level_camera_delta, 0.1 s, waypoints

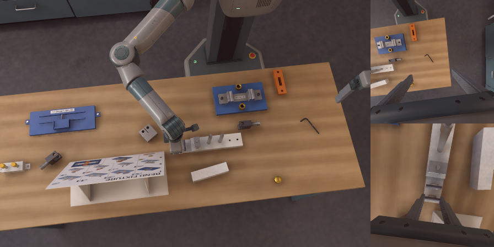R -40 1380 361, 0 100 0, 12 0 -99, 49. L 608 1037 450, 0 100 0, 99 0 12, 128. Base. Camera 1413, 0 95 32, 100 0 0

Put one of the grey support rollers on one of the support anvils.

R500492500501501500490 L501500500500500500500 B500500499
